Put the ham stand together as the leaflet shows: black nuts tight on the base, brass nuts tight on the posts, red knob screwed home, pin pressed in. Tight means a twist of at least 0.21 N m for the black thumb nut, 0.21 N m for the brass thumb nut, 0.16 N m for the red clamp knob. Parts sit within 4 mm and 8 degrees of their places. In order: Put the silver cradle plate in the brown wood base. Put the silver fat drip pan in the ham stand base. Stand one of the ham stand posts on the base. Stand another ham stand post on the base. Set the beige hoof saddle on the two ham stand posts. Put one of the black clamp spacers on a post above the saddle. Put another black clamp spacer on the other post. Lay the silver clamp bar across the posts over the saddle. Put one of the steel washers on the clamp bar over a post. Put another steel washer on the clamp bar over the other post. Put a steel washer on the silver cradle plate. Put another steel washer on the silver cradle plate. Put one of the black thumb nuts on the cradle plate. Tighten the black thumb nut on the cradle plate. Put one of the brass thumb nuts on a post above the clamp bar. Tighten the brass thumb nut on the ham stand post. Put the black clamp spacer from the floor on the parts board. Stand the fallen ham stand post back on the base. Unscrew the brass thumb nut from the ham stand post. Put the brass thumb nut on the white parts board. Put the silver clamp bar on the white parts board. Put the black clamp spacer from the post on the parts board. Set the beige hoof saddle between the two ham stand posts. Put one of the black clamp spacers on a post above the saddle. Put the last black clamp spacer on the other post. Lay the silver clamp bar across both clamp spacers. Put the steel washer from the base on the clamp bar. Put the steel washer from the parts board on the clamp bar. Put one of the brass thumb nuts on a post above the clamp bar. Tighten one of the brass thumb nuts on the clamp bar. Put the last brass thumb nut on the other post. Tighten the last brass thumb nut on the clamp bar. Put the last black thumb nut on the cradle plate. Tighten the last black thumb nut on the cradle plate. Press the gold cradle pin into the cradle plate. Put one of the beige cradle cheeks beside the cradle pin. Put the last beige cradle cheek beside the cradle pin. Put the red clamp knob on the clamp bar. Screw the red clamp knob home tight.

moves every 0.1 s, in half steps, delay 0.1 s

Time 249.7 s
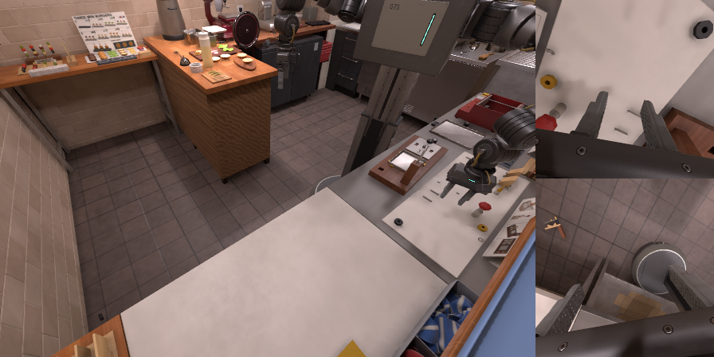C546 R517603499500600500524500597110e500512554 L664655373500600500416500555043e709548381

L626556452500446500500
L618554456498448499500
L605548461498454499500
L579544472498466499500
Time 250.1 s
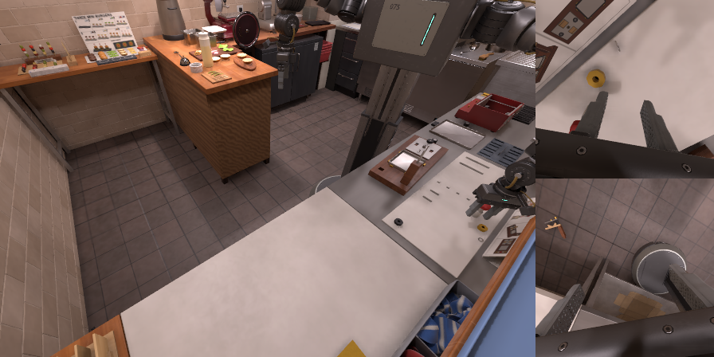C546 R517603499500600500524500597110e500512554 L688666364500600500402500522043e725553386

L546538482500480500500e503516503
L518526492
L503510497
hold
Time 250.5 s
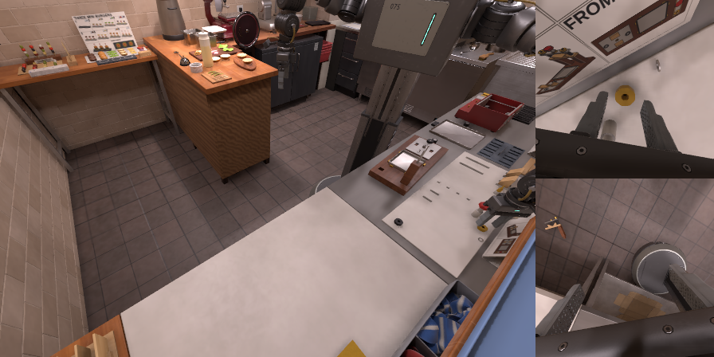C546 R517603499500600500524500597110e500512554 L697673361500600500400500509043e727557388

hold
hold
L500514500
L500528500
